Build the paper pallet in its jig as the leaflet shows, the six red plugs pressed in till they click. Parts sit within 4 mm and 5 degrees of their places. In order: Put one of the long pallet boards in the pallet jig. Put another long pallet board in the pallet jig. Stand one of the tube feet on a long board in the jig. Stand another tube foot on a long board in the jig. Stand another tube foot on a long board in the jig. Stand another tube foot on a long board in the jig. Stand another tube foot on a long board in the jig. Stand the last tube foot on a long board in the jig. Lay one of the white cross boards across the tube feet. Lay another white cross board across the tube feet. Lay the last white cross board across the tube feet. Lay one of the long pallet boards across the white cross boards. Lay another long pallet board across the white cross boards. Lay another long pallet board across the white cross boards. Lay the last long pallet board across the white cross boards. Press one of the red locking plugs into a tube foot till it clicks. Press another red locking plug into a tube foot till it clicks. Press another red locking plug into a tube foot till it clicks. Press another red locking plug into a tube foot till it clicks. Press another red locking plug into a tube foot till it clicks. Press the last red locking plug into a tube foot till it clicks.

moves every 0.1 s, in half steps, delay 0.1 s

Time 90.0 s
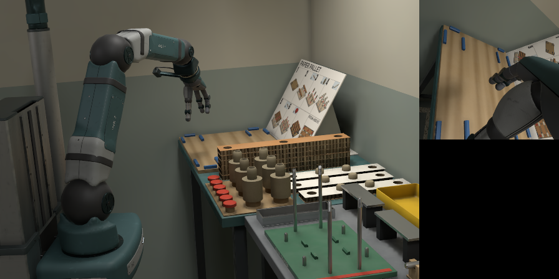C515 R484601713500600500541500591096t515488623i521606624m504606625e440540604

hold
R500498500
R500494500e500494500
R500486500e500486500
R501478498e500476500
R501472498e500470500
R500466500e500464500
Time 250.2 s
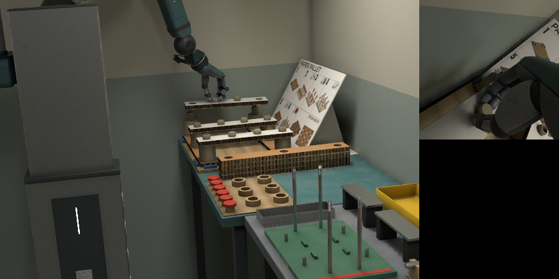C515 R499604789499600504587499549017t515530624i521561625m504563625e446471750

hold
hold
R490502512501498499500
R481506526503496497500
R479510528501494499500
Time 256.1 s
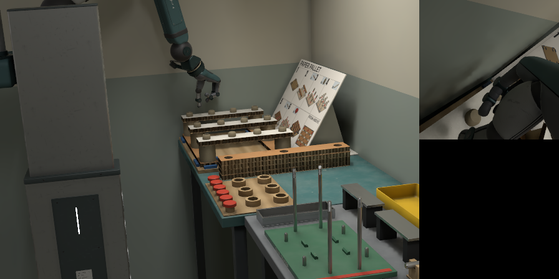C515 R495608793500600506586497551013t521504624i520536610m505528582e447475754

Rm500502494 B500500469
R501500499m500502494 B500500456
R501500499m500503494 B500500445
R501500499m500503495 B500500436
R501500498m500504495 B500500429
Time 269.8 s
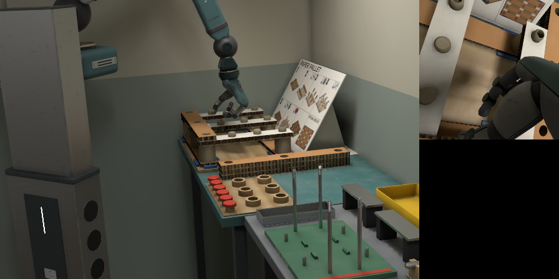C515 R512610725451583525577555468020t521503625i520536609m505540564e469475715

R584502384504572503500
R580502388502568502500
R575504391502566502500
R577502393502564502500
R578504398502560502500
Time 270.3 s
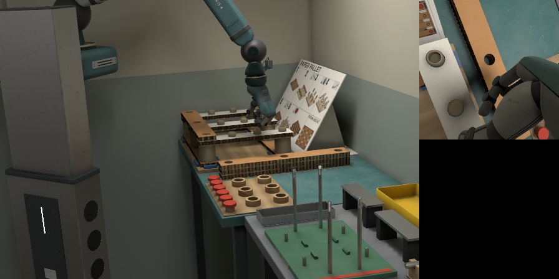C515 R534611697472581551543558431020t521503625i520537609m505540564e474486698

R575526405502554502500
R566552416502548502500
R546572446500532500500
R524580475500516498500
R509572495500506498500
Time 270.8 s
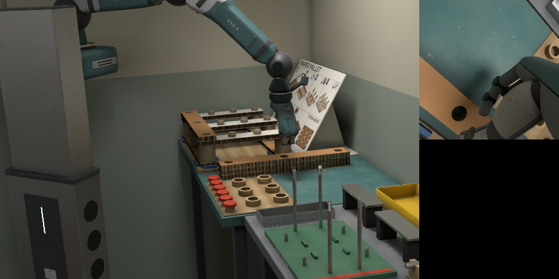C515 R549623680490580559515560421020t521503625i520537609m505540564e478509689

R502554500
R500528500
R500510500
hold
hold
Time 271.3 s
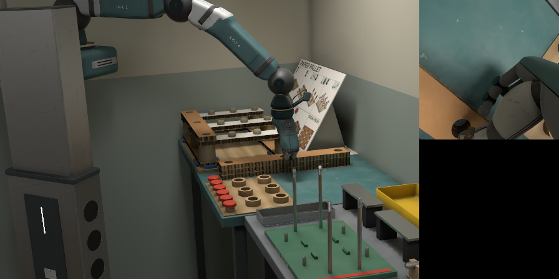C515 R549631680491580559515560421020t521503625i520537609m505540564e479516689

R500512502
R502524500500500500500
R500530500
R500526498
R500518502
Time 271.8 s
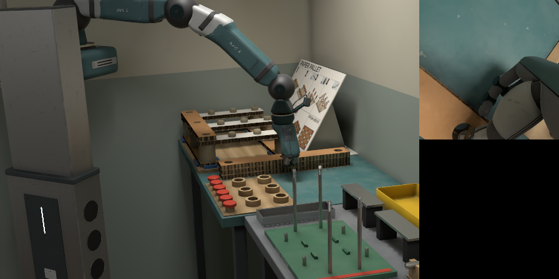C515 R549635680490580559515560421020t521503625i520537609m505540564e479521689

R499508504
R501502506
R499500504
R499500504
R500498502
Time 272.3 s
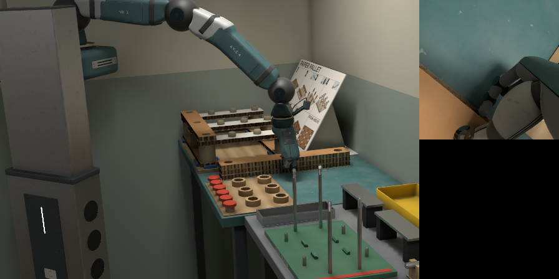C515 R549637681491580559515560421020t521503625i520537609m505540564e479523689

hold
hold
Rt500508500
Rt498508501
Rt497508501
Rt498508500
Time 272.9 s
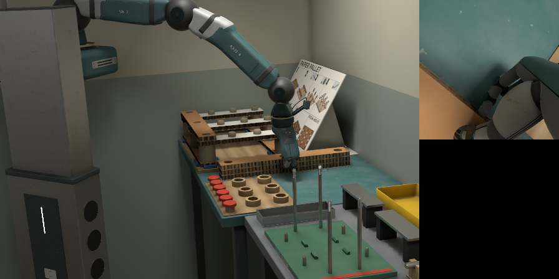C515 R549637681491580559515560421013t519510625i520537609m505540564e479522689

Rt499508500
Rt500507500
Rt501507500i500498500
Rt502507500
hold
R500502500i500498499
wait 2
R500498500
R500492500
R496468497500502500500
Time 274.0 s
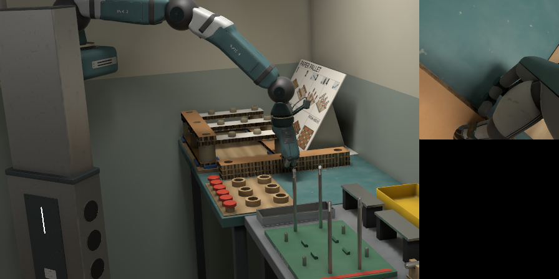C515 R549636681491580559515560421012t520512626i520537611m505540564e479522689

R487440492
R468410486500504500500
R446396481500504500500
R423402488500496500500
R410422506500484500500
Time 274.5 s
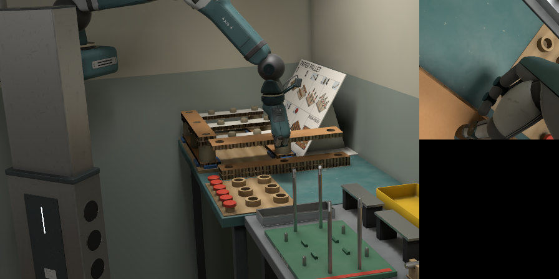C515 R539615677493581559515559421011t520513626i520538611m505540564e475494687

R427450547498464500500
R454474587496444497500
R475492608497432496500
R483496613497432496500
R482496615497432496500
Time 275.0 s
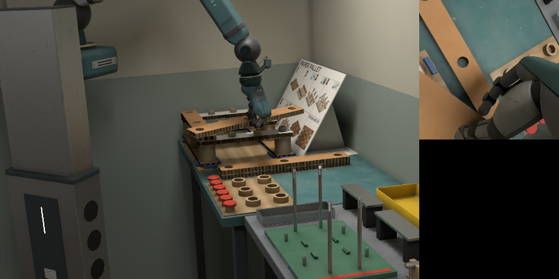C515 R526608697470583547551556435011t520513626i520538611m505540564e471479698

R482492619497432496500
R481492623497432496500
R479494626497434494500
R477494628497434494500
R472496629497434494500
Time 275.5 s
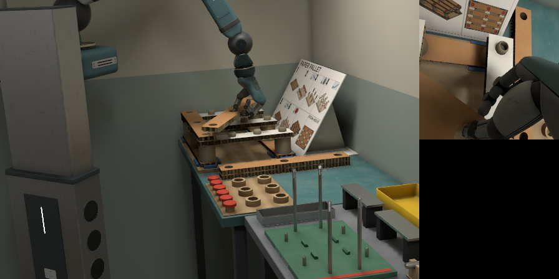C515 R520607728454586520583550475011t520513626i520538611m505540564e469475717

R470494629497434496500
R470496621497440496500
R476514586499458496500
R486532545498478498500
R496526516500492498500
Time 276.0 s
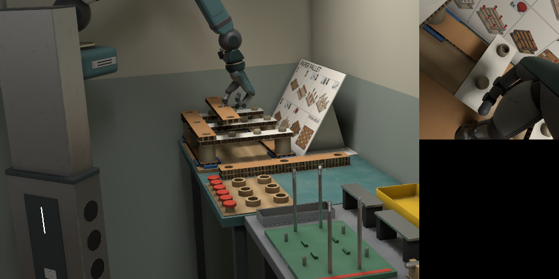C515 R514609751453588496587547512011t520513626i520538611m505540564e467476732

hold
hold
R498500502
hold
hold
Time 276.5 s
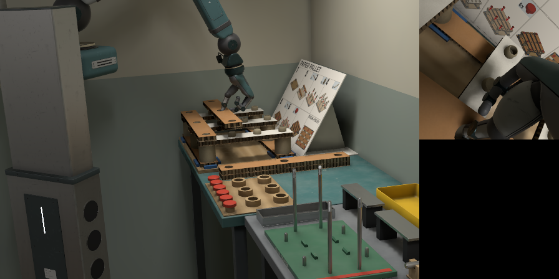C515 R514611752454589496588546513011t520513626i520538611m505540564e467477732

R500506498500500502500
R498512498499500504500
R498514498
R498514498
R498512500
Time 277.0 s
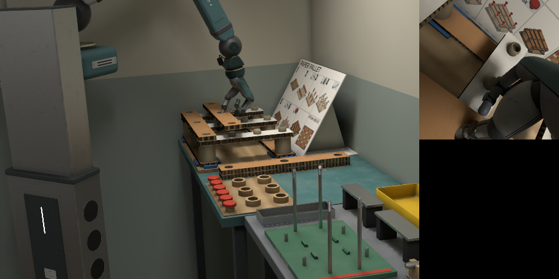C515 R513613751452588496587548513011t520513626i520538611m505540564e469479732

R500512500
R500512500
R500512500
R500508500
hold
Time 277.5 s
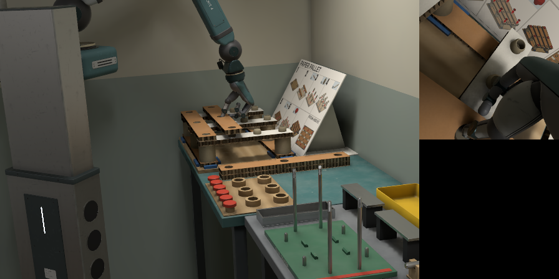C515 R513616751452588496587548513011t520513626i520538611m505540564e470481733

hold
hold
Rt503492500i500499499
hold
Rt503492499i500499498
Rt501493499
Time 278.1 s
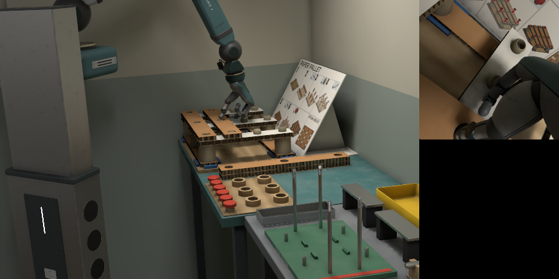C515 R513616751452588496587548513017t522507626i520537610m505540564e470481733

Rt499493499
Rt498496500
Ri500500501
Rt499501500
hold
Rt500502500
Rt500502500
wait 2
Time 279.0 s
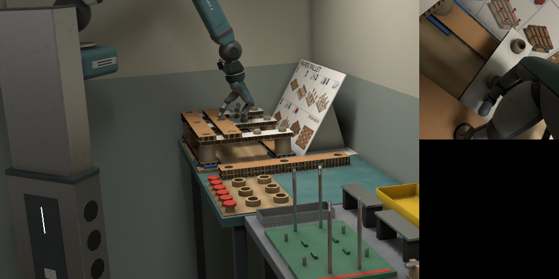C515 R513616751452588496587548513021t521502625i520536610m505540564e470481733

R504500501500500500500
R506496499
R512476489500508500500
R518458470502518502500
R543464423503546504500
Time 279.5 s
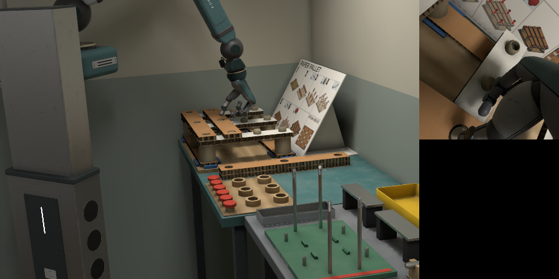C515 R516612749452588499587548508020t521503625i520536610m505540564e469478730

R565484376505572507500
R575500351505586509500
R571504348505588509500
R562504351505586507500
R558502354503584506500
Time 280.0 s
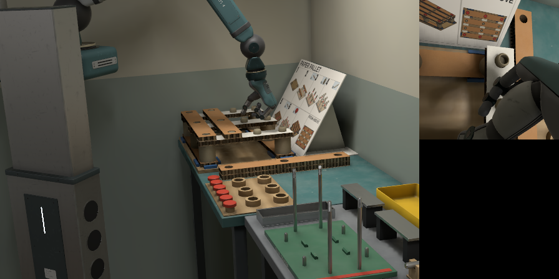C515 R533610715459584536568555451020t521503625i520536610m505540564e474484709

R557504360503580506500
R558510369503578506500
R554536386503570504500
R543566405501558504500
R527588437502538502500
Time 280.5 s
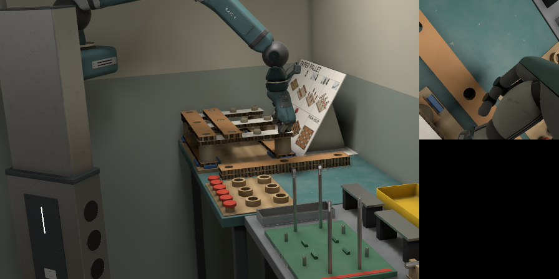C515 R547615687483581557526559424020t521503625i520536610m505540564e477497694

R512594467500518500500
R503580492
R498558502
R500532502
hold
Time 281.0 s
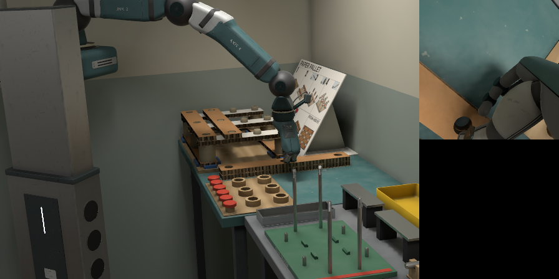C515 R549634681489580559516560421020t521503625i520536610m505540564e479520689

hold
hold
R500512500500502500500t500499500
R500524498
R498530498
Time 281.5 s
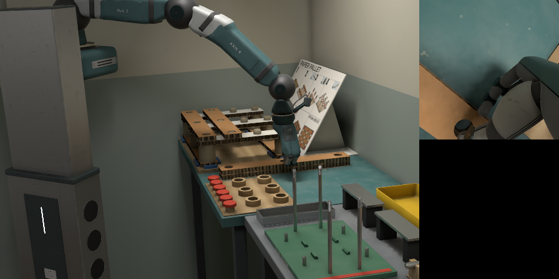C515 R549637680490580559515560421021t521502625i520536610m505540564e479523689

R498526500
R497518504
R499506506
hold
R497500504
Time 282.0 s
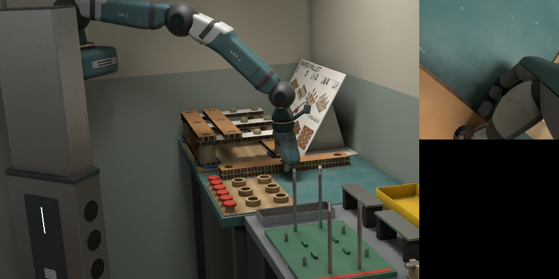C515 R549640681490580559515560421021t521502625i520536610m505540564e479527689

R500500502
hold
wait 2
Rt499510501
Rt496508501
Rt496508501
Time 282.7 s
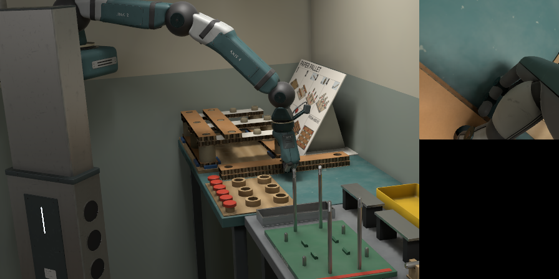C515 R549640681490580559515560421020t521504625i520536610m505540564e479526690

Rt498508501
Rt499508500
Rt500507500i500500499
Rt501507500i500500499
Rt502507500
Ri500499499
Rt502507500i500498498
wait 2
R500498500
R500492500
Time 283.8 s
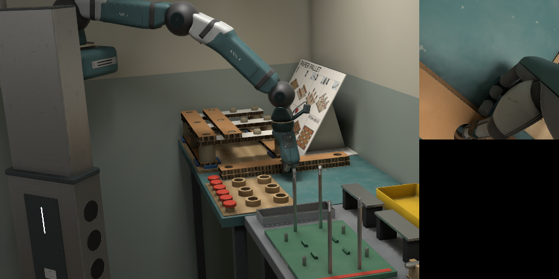C515 R549640681490580559515560421011t519513626i520537609m505540564e479526690

R496472497
R493448495500502500500i500498500
R479420489500504500500
R463402487500504500500
R442400484t502505500
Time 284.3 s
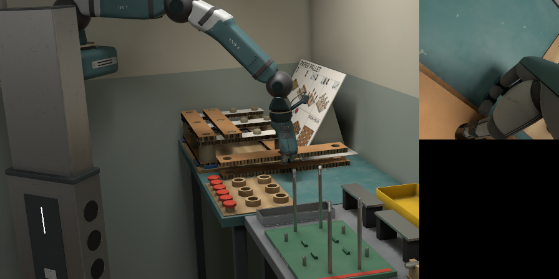C515 R546628680492580559514559421010t519514627i520538611m505540564e478507688

R425410488500498502500i500497498
R427428516500480500500i500496497
R443448549498462498500
R471472581498446498500
R493490596496440497500
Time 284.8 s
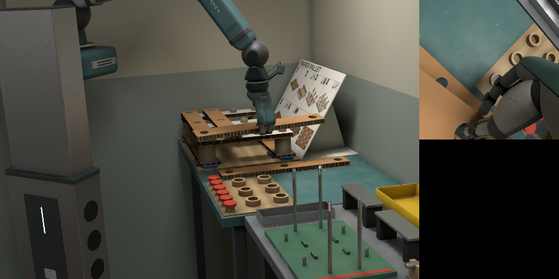C515 R530609684484581556529558424010t519514627i520538611m505540564e471482692

R504496605497436496500
R505496610497436496500
R507496612497438496500
R509496612497438496500
R511494614497438494500
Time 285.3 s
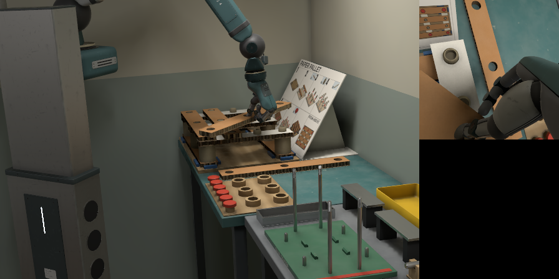C515 R530608708462584539565555447010t519514627i520538611m505540564e472481705

R511492616497438494500
R510490622497440494500
R507490628497440494500
R505492628497440494500
R504498620497446494500
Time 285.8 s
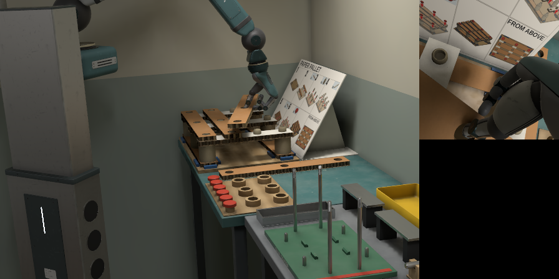C515 R532606741452587508587549493010t519514627i520538611m505540564e472482726

R501516583499464496500
R498530542498482498500
R498526514
hold
hold
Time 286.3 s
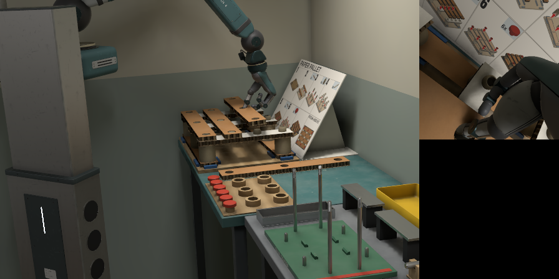C515 R533610755453588496587547513010t519514627i520538611m505540564e473487733

hold
R502510498499500508500
R506518497496498514500
R504520497
R502518498
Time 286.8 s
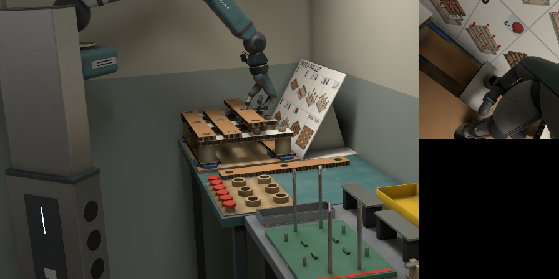C515 R533612755449586494585552513010t519514627i520538611m505540564e474492733

R498514498500500500500
R498512500
R500510502
R500510502
hold
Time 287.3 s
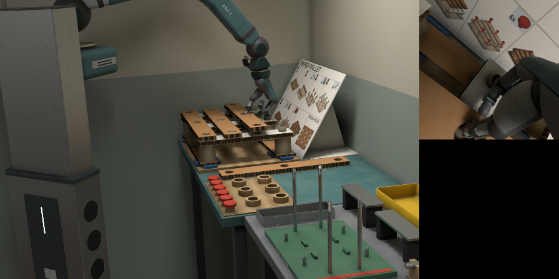C515 R533616755448585494584552513010t519514627i520538611m505540564e475495733

hold
hold
Rt503492500i500500501
hold
Rt503492499i500499500
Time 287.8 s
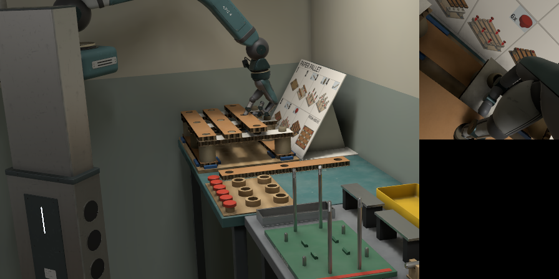C515 R533616755448585494584552513015t522509627i520537611m505540564e475495733

Rt501493499i500500501
Rt500496499
Rt499496499
Rt498497499i500501500
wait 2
R504500501t500503500
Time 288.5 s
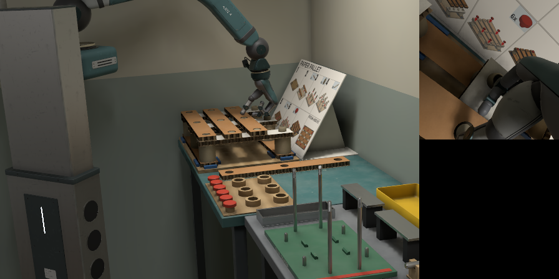C515 R533616755448585494584552513024t521501625i520538612m505540564e475495733

R508496499
R510478489500506502500
R510460467500518502500
R520464414502546502500
R531480361503572504500
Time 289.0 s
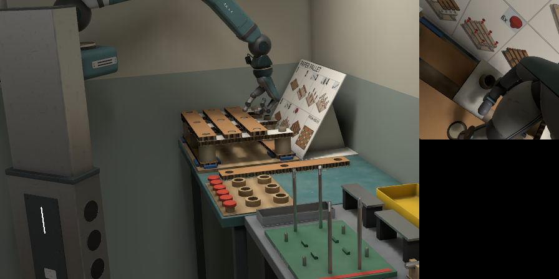C515 R535611751447585499585553505021t521503625i520538612m505540564e475491728

R536494335503586506500
R536500335503590506500
R527504342503590506500
R521504343503590504500
R519504345501588504500
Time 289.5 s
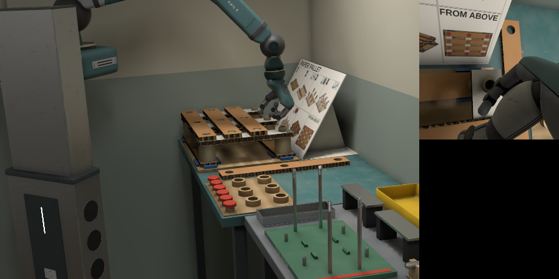C515 R544610711459582540562558446021t521503625i520538612m505540564e478494704

R518512353501584504500
R516550379501570504500
R514590409502552502500
R511608449500530502500
R507602481
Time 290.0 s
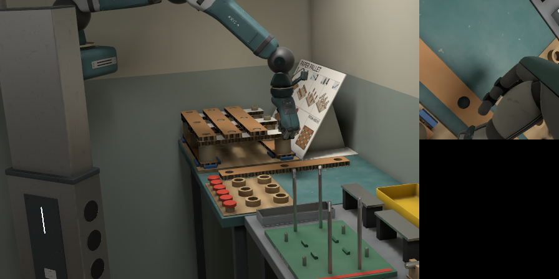C515 R549622680487580559517560422021t521503625i520538612m505540564e479513689

R502582498
R499558504
R499530504
hold
hold
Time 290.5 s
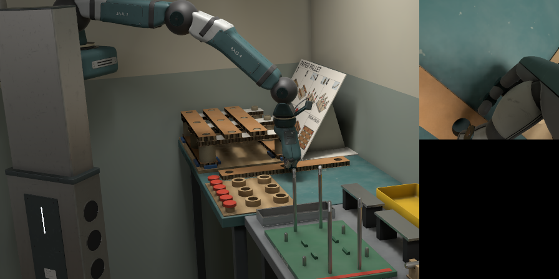C515 R549638680488580559515560422021t521503625i520538612m505540564e479526689

R500500500
R500502500t500498500
R498512502
R498522502
R498528502
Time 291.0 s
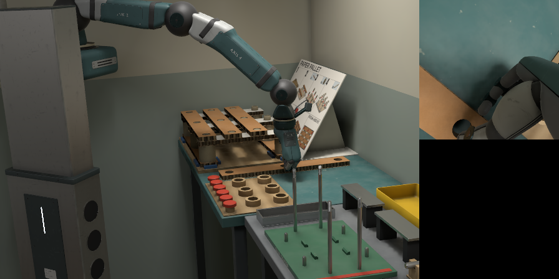C515 R549640680488580559516560422023t521502625i520538612m505540564e478528689

R498526502
R500518502
R499510504
R497502506
R497502506
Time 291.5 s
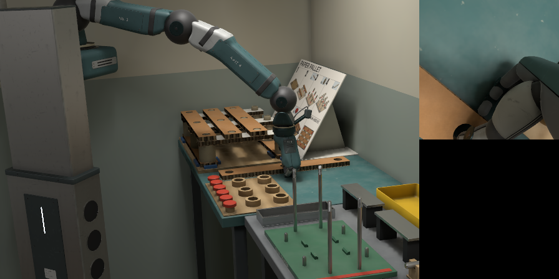C515 R549644680488580559516560422022t521502625i520537611m505540564e478531689

hold
Ri500502501
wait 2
Rt499510501
Rt496509501
Rt496508501
Rt498508501
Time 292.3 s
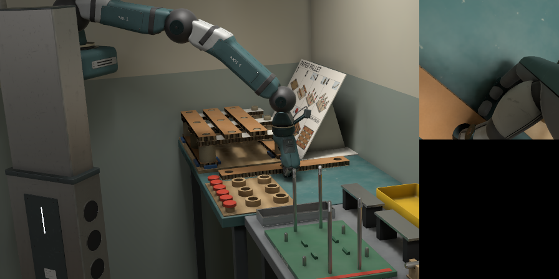C515 R549644681488580559516560422015t519509626i520537611m505540564e478531690

Rt500508500
Rt499508500
Rt500507500
R500502500500500500500t501507500
hold
Rt502508500
Rt501507500
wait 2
R498500500
R498494500
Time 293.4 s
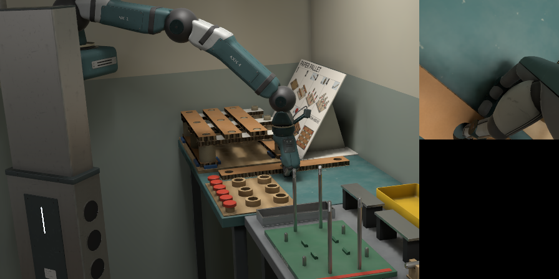C515 R549643681489580559516560422011t519513627i520538611m505540564e478531690

R496472497
R493444495500502500500
R483412488500504500500
R470392480500504500500t501505500i500499500
R452386479
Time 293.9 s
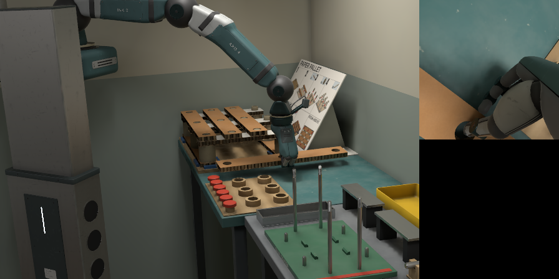C515 R546630679490580559514560421010t519516627i520541613m505540564e478510688

R433394487t501506500
R428416512500484502500t501505500i500499499
R436438544500464500500
R463468578500448500500
R489488599498438500500
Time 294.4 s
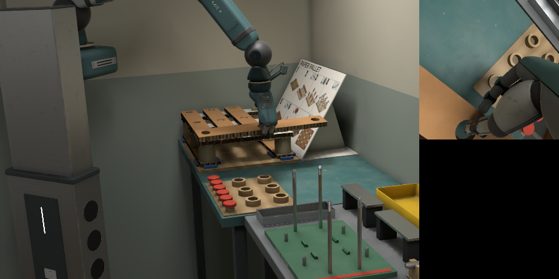C515 R530608682483581557527559424009t519518627i520543614m505540564e471483691

R507498614498434500500
R512500617498434500500
R518498618498434498500
R526496621498434498500
R537494626498436498500
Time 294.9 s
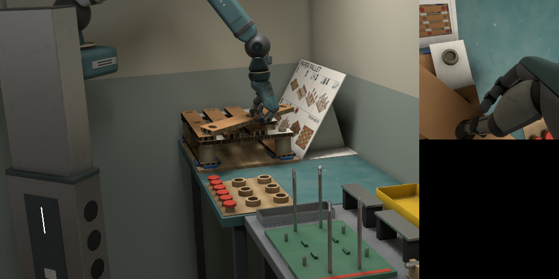C515 R532607711455582536566557451009t519518627i520543614m505540564e474484708

R545492633499436496500
R554494638499436496500
R562496640499438496500
R566496636498444498500
R564500624498452498500
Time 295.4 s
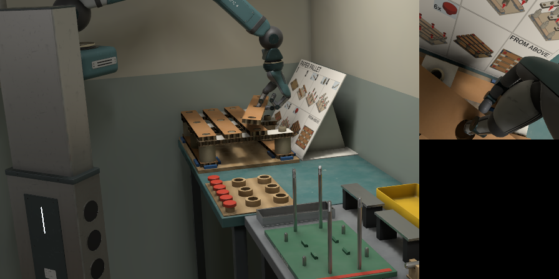C515 R545606745445583505583555495009t519518627i520543614m505540564e478500728

R541518582501468496500
R519534541500484498500
R507526511500496498500
R502512502
hold
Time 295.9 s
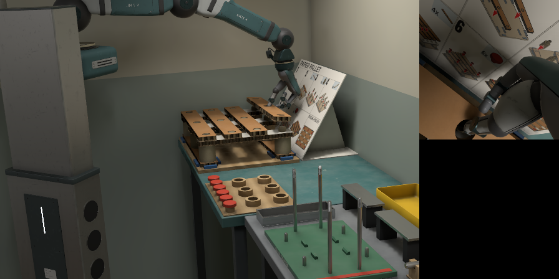C515 R552611759446584493583555512009t519518627i520543614m505540564e479516734

hold
R500498498504496488500
R499496496505494478500
R497496496504494482500
R496504497
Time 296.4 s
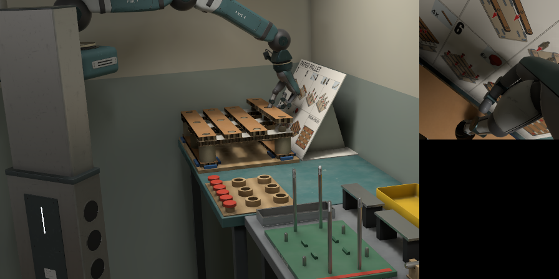C515 R553611759454589494588546515009t519518627i520543614m505540564e478506733

R500512500
R500516500
R500514500
R500512500
R500510500
